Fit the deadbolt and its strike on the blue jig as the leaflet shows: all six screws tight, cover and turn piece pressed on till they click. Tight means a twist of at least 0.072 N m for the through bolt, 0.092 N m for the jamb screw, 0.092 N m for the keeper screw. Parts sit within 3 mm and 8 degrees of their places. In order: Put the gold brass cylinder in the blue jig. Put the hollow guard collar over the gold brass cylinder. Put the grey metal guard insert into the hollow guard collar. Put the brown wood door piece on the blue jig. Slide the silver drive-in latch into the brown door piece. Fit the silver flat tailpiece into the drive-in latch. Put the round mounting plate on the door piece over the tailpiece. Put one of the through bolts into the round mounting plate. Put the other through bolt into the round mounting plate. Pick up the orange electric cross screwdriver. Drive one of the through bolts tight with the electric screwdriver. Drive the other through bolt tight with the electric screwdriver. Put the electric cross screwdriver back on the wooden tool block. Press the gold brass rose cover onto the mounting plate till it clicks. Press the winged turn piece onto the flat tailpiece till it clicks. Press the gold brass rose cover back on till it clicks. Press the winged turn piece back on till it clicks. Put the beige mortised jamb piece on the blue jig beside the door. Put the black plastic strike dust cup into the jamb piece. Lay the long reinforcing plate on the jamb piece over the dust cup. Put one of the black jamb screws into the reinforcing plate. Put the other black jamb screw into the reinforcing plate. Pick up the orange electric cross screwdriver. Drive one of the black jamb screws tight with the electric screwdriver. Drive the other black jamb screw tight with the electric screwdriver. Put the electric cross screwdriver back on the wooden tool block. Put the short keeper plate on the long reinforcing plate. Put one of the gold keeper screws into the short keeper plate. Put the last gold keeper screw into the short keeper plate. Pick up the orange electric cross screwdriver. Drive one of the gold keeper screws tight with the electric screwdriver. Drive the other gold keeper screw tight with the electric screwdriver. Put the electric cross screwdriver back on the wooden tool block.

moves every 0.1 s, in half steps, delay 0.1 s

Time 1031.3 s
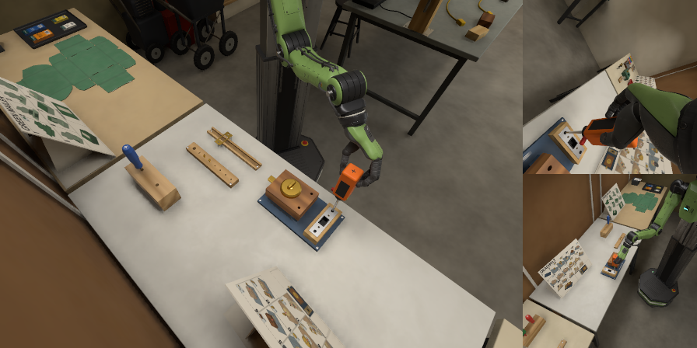C558 R561647341475590463583500444032t514522624i521566625m503572625r487571622e526619436

hold
hold
hold
Rt501534488m502485494
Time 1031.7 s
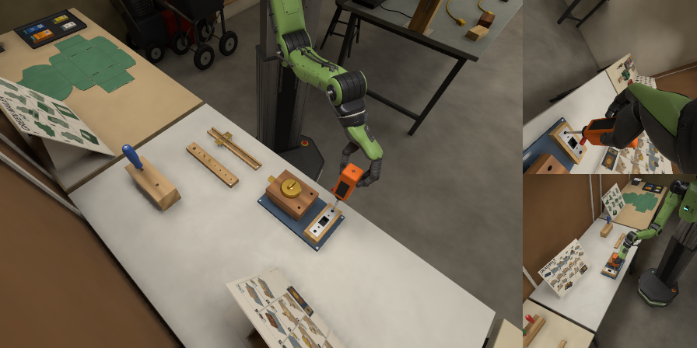C558 R561647341475590463583500444032t514522624i521566625m503572625r487571622e526619436

hold
hold
R500504500
hold
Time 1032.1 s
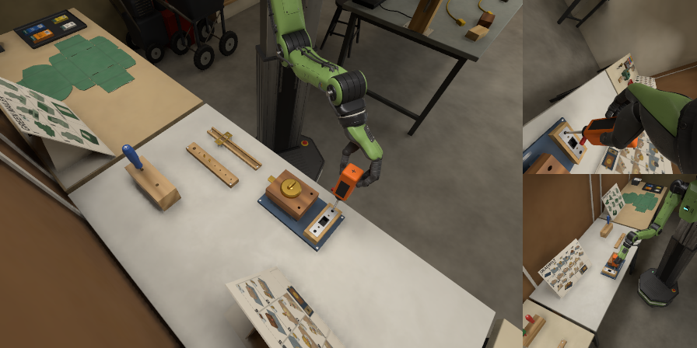C558 R561647341475590463583500444032t514522624i521566625m504572625r488571622e526619436

hold
R498506501
hold
R500506500
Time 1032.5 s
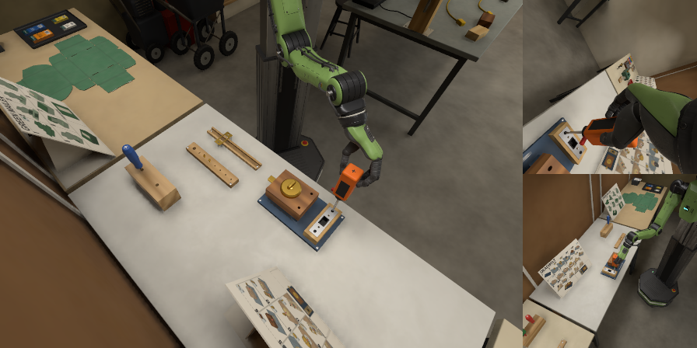C558 R561647342475590463583500444032t514522624i521566625m504572625r488571622e526619436

hold
Rt502534488
hold
hold
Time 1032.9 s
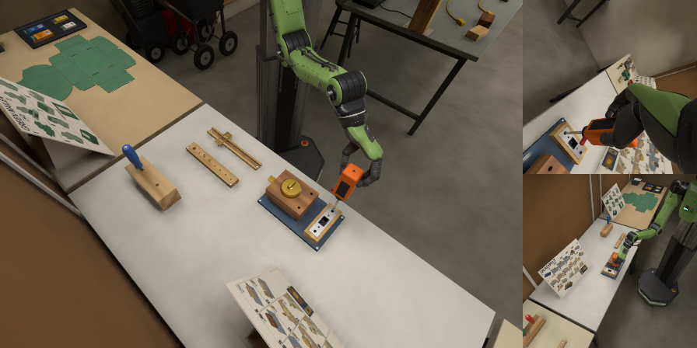C558 R561648342475590463583500444032t514522624i521566625m504572625r488571622e526619436

hold
hold
hold
hold
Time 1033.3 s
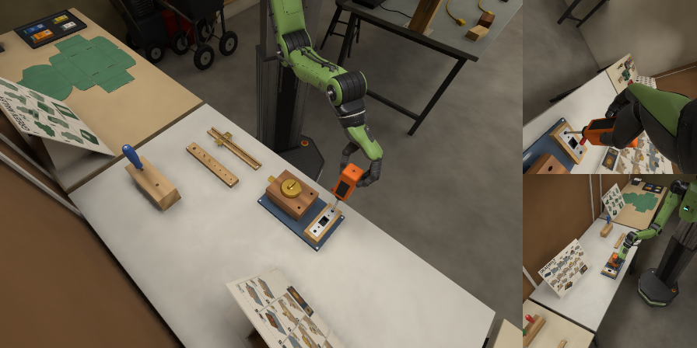C558 R561648342475590463583500444032t514522624i521567625m504572625r488571622e526619436

hold
hold
hold
hold
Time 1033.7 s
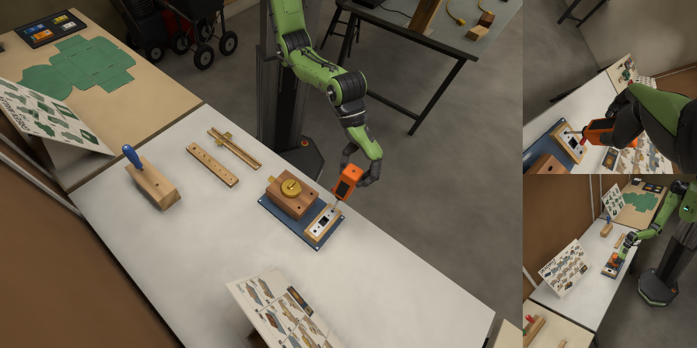C558 R561648342475590463583500444032t514522624i521567625m504572625r488571622e526619436

hold
hold
hold
hold
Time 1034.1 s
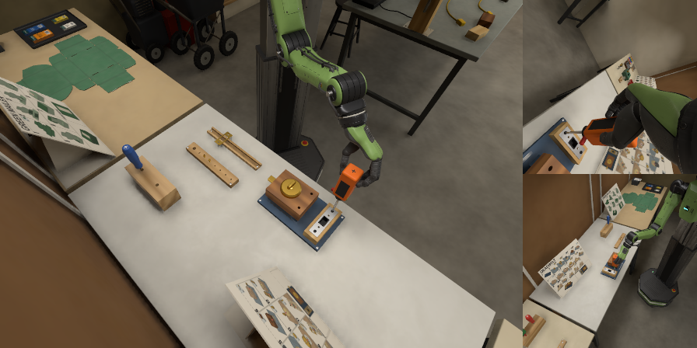C558 R561648342475590463583500444032t514522624i521567625m504572625r488571622e526619436

R498506501
hold
R500506500
hold
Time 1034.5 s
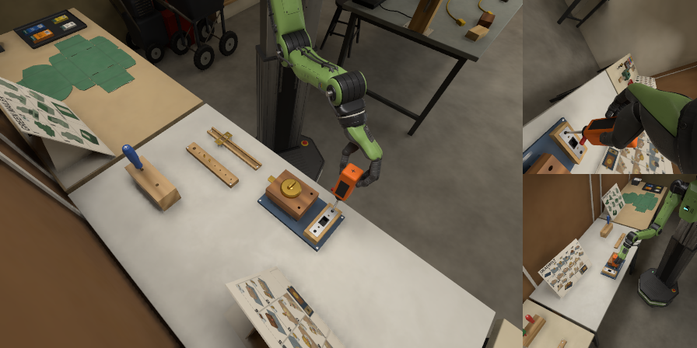C558 R561648342475590463583500444032t515522624i521567625m504572625r488571622e526619436

hold
Rt502533488
hold
R500506500
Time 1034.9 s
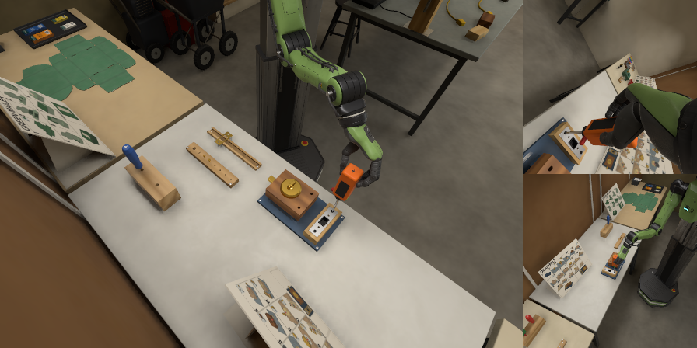C558 R561648342475590463583500444032t515522624i521567625m504572625r488571622e526619436

hold
hold
hold
hold
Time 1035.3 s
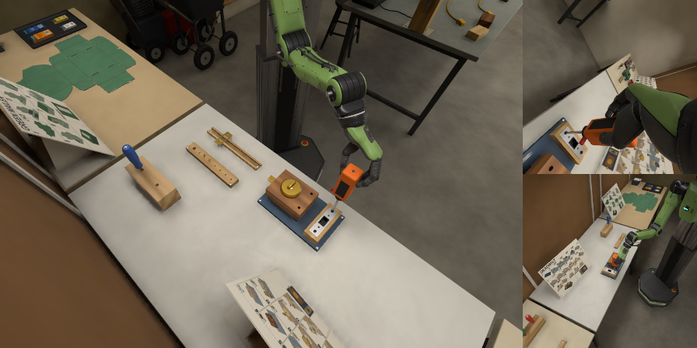C558 R561648342475590463583500444032t515522624i521567625m504572625r488570622e526619436

R500504500
hold
Rt504535488i499485495m500488497r500495499
hold
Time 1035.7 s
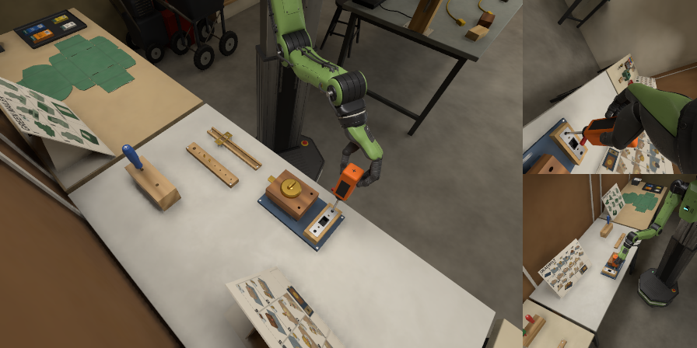C558 R561648342475590463583500444032t515522624i521566625m504572625r488571622e526619436

hold
hold
Rt501533488i499483494m502486495
hold
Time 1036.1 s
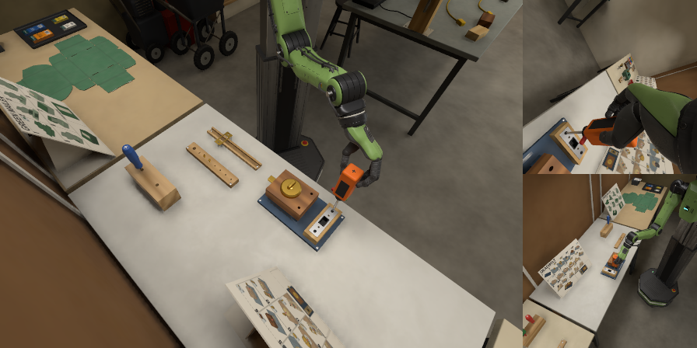C558 R561648342475590463583500444031t515523624i521566625m503573626r487571622e526619436

Rt503532488i499488496
Ri499492497r501493498
hold
hold
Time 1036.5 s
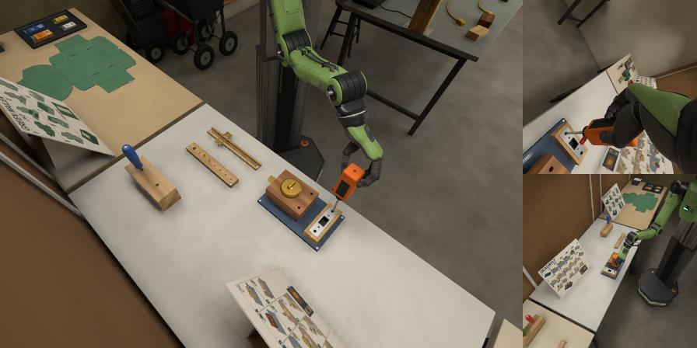C558 R561648342475590463583500444028t516525624i522561623m503574626r487572622e526619436

hold
hold
hold
R497504499500502500500
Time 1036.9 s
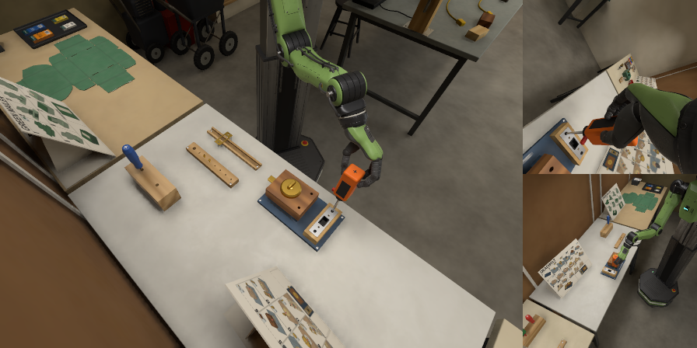C558 R561648342475590463583500445028t515525624i522561623m503575626r487573622e526619436

hold
R497502497
R495500497
R495498497
hold
R496496499
Rt502531489i499493498
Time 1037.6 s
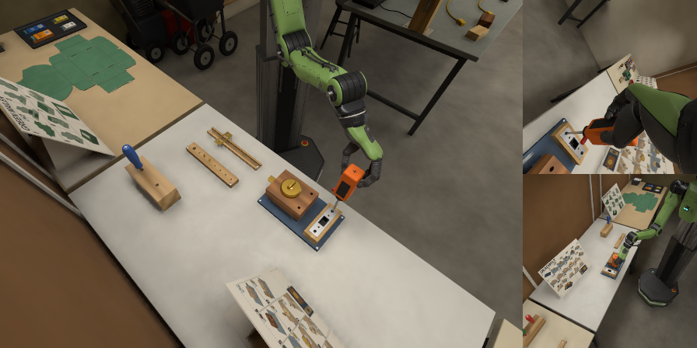C558 R561648342475590464583501444028t514525624i522561623m503575626r487573622e526619436

hold
hold
hold
hold
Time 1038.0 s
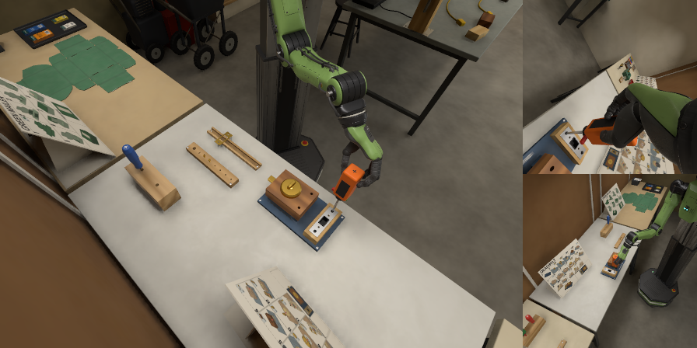C558 R561648342475590464583500444027t516525624i522561623m503575626r487573622e526619436

R497498497
R497498497
hold
hold
hold
Rt500530488i499494498m501483494r502492498
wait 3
R497502499
R497504499
R498508501
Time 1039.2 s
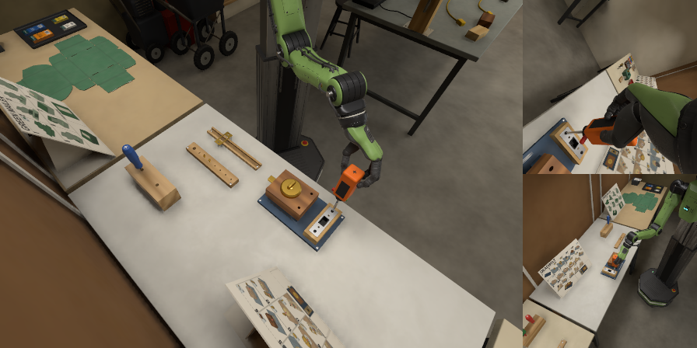C558 R561648342475590464583500444027t516525624i522561623m503575626r488573622e526619436

R498510501
R497512499
hold
hold
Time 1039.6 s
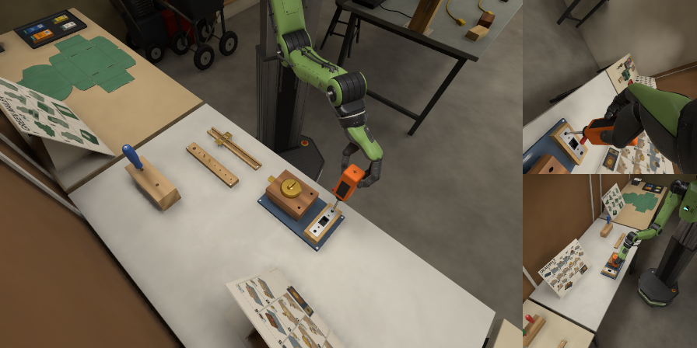C558 R561648342475590463583500444027t514525623i522560623m503575626r488573622e526619436

Ri499497499r501492498
hold
hold
hold
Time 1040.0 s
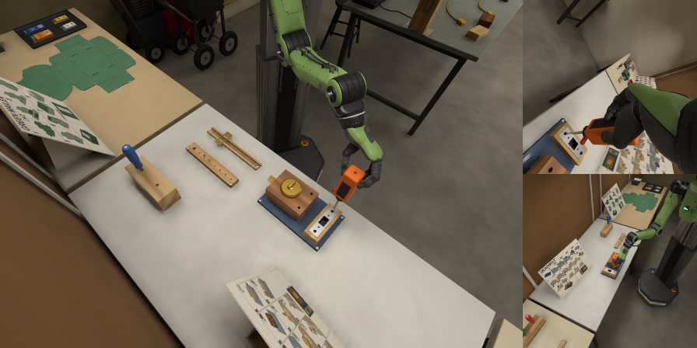C558 R561648341475590463583500444027t514526623i522560623m503575626r487574622e526619436

hold
hold
hold
R496504499t503529490m502481494
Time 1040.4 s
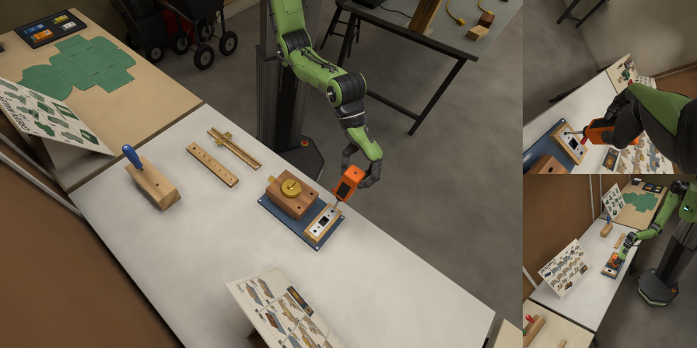C558 R561648341475590463583500444027t513526623i522560623m503576626r487575622e526619436

R496498499
R496494499
R497490499
R499484498
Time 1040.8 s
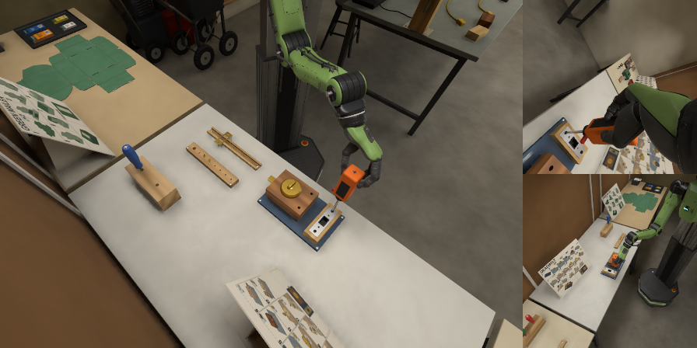C558 R560648342475590464583500444026t515527623i522560623m503576626r488574622e526619436

R500478500498500501500
R500476500
R500480500
R500488500
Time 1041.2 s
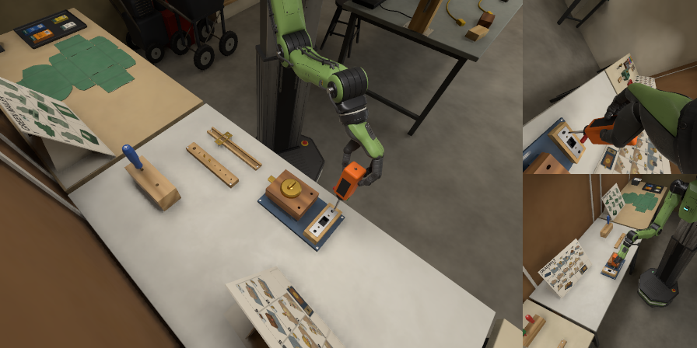C558 R560644341475590463583500444026t517527623i522560623m503576626r488573621e526618435

hold
R498496501
Rt498528489m502480493
hold
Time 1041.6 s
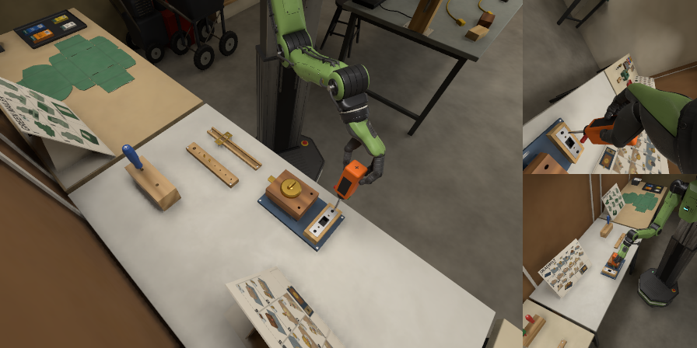C558 R560643341475590463583500444026t517527623i522560623m503576626r488573621e526618435

R500498500
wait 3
R494492495500502500500
R490486488500504500500
R480478477500508500500t497528489i499497499
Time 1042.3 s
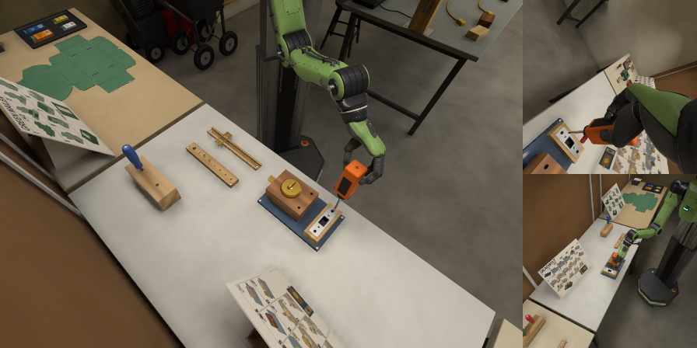C558 R560643341475590464583500444026t517527623i522560623m503576626r488573621e526618435

R469472468500512500500
R459468458500516500500
R450470455498518501500
R444474457497520499500
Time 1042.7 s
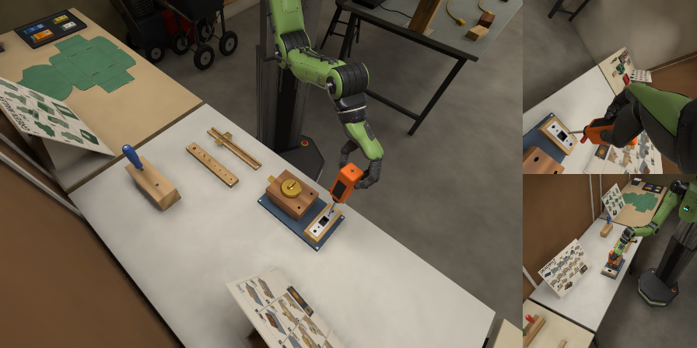C558 R553637333472590467577500436026t516527623i522560623m503576626r488573621e522614427

R437476461497520499500
R434480471500520500500
R433482479500522500500t496528489i499498500m502480492r501492498
R431486493502522499500
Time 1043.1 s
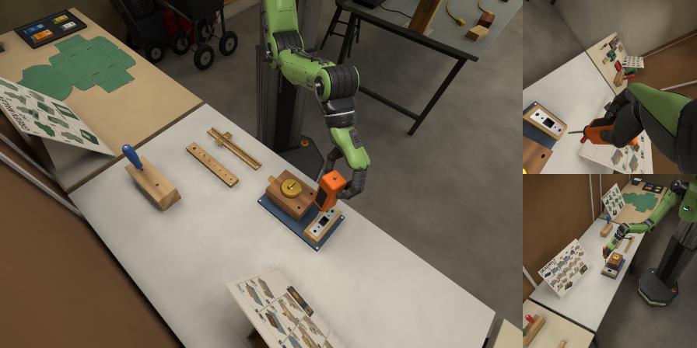C558 R540633326468590471567499426026t516527623i522560623m503576626r488573621e515611421

R426486505500522500500
R425488515500522500500
R424490526500522500500
R427490529500524500500
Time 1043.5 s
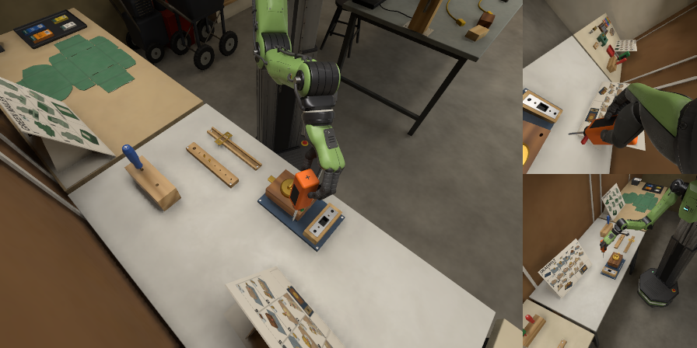C558 R526631327465591477554499416026t515527623i522560624m504576626r488574621e505613422

R428490531500524500500
R430492531500524500500
R429492529502524499500
R429496529502526499500
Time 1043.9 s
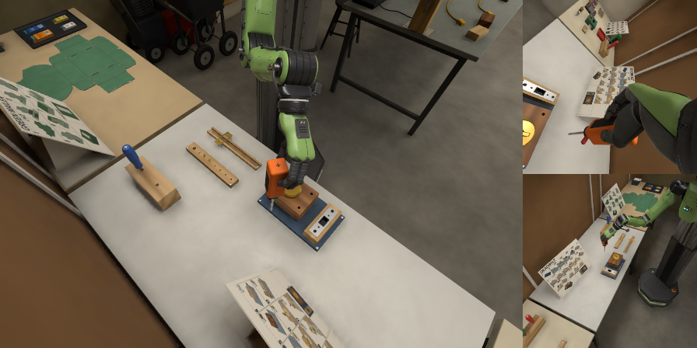C558 R511630334463591483539499408026t515527623i522560624m504576626r488574621e495615426

R429496527502526499500
R432496524502526499500
R435496521500526500500
R437498520500526500500
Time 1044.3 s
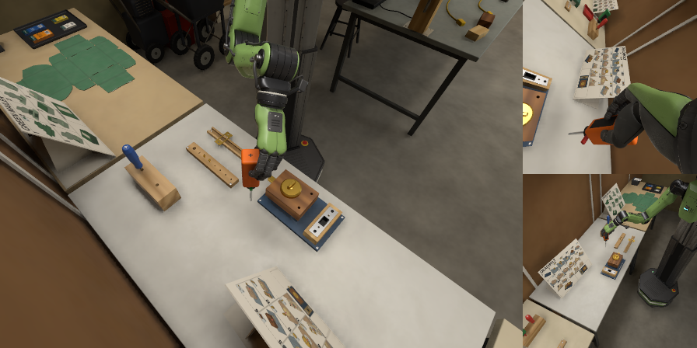C558 R498630339461592491523500403026t515527623i522560624m504576626r488574621e487615428

R438502522503526501500
R438498517503526501500
R440498517500528500500
R440496515500528500500
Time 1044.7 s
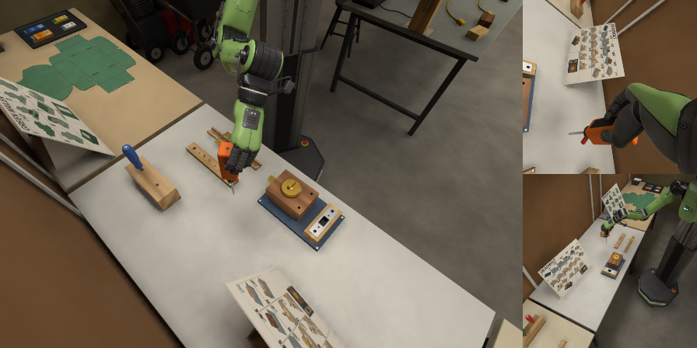C558 R484630343461592500502501400026t515527623i522560624m504576626r488574621e476612430

R442496514501526502500
R443498512501526502500i499500500m501479492
R444500514501526502500
R445500513501526502500
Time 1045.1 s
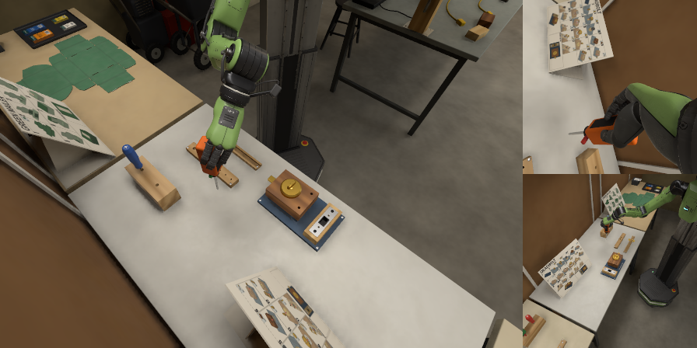C558 R472630346462592508483501402026t515527623i521560624m503576626r488574621e469609431

R445498511501526502500
R446500509500528500500
R446500509500528500500
R449500510501526502500
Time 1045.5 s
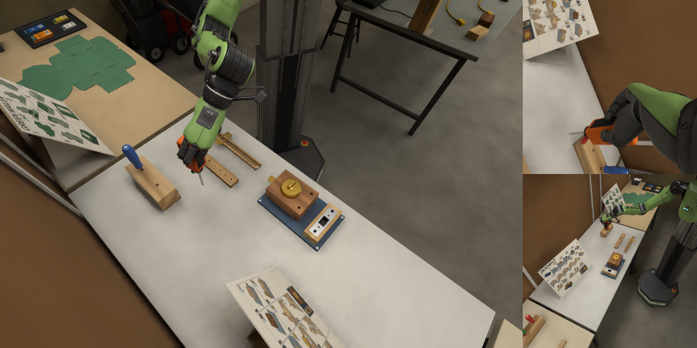C558 R461631348464592515464501407026t515527623i521560624m503576626r488574621e464606430

R449500510501526502500
R449502510500526500500
R449504510499526503500
R447504511499526503500
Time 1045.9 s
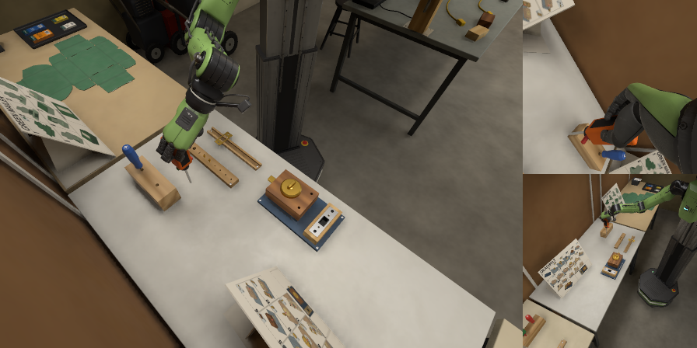C558 R451632349468592522447502415026t515527623i521560624m503576626r488574621e461603429

R445506511501526502500
R444504507501526502500
R442506508500526500500t496528490i500499500
R439506507501526502500
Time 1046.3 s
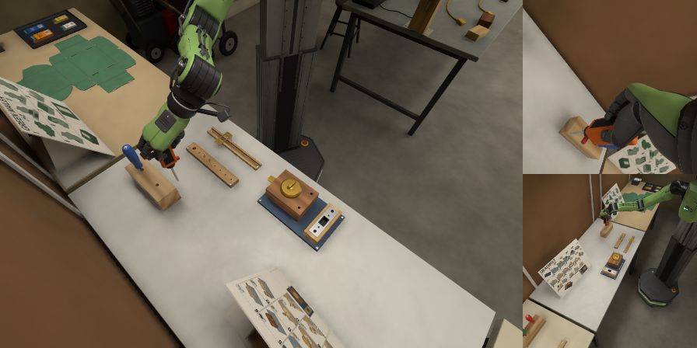C558 R441634351471592527434501425026t515527623i521560624m503576626r488574621e459600429

R437508507501524502500
R440510509501522502500
R444510509501518502500
R456508508499514503500
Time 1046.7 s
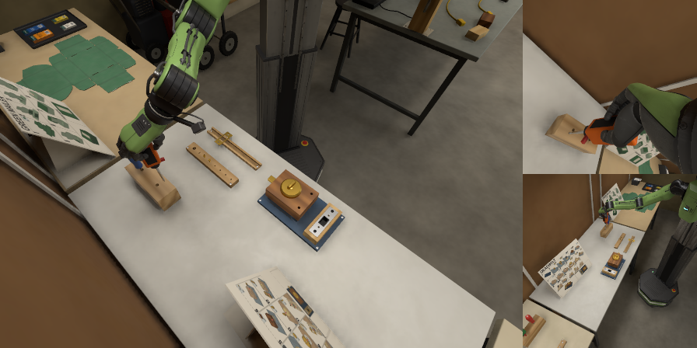C558 R427637352477592533420502440026t514526624i521560624m503576626r488574621e457596426

R472504505498508501500
R489502504
R497498503
hold
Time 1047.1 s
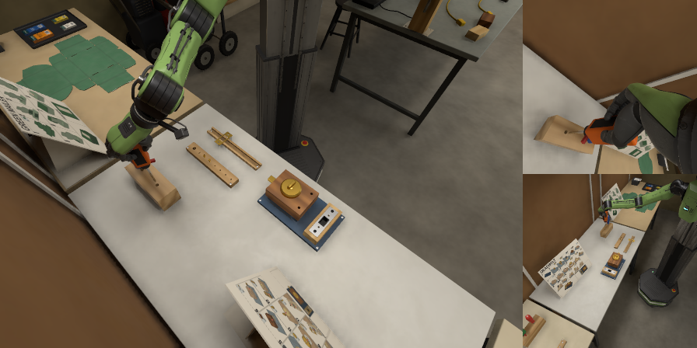C558 R422638353479592533417501444026t514526624i521560624m503576626r488574621e456595425

hold
hold
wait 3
R501496502502500499500
hold
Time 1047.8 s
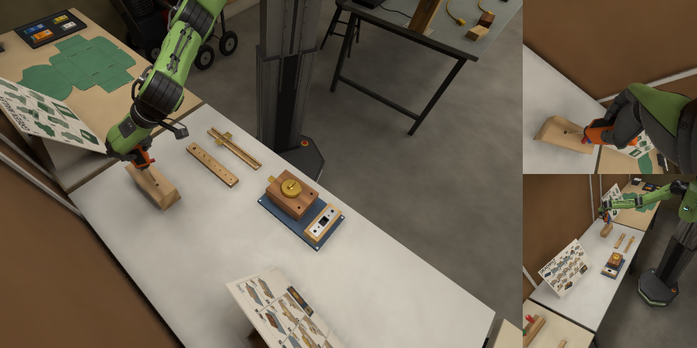C558 R421638353479592534417501444026t514526624i521560624m503576626r488574621e456595425

hold
R503500501500498500500
R502502499
R504504499500496500500
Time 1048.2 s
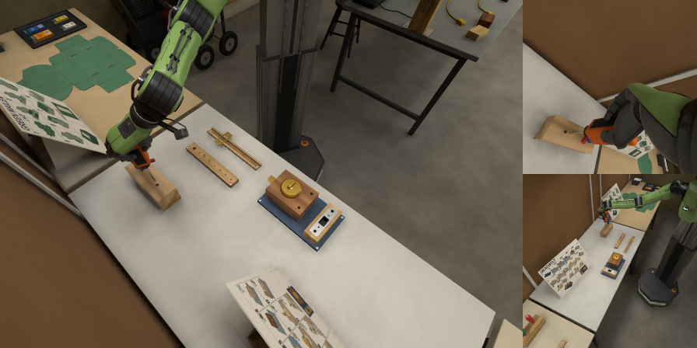C558 R421639353479592534418502443026t514526624i521560624m503576626r488574621e456595425

R504504499
R504504499501496502500
R502504499501496502500t497529488i499500500m502479491r500492498
R503506501
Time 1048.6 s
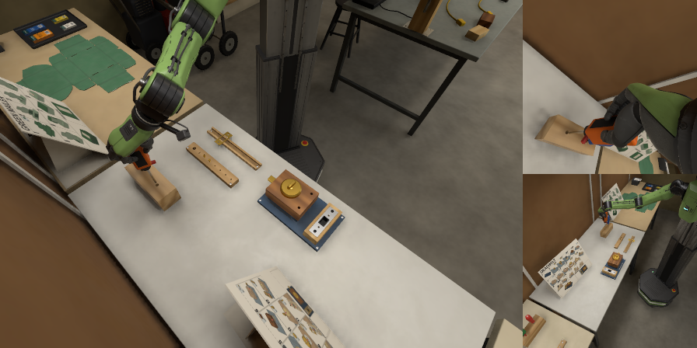C558 R422640352478592533420502441026t514526624i521560624m503576626r488574621e457596425

R503506501500498500500
hold
hold
R501496502
hold
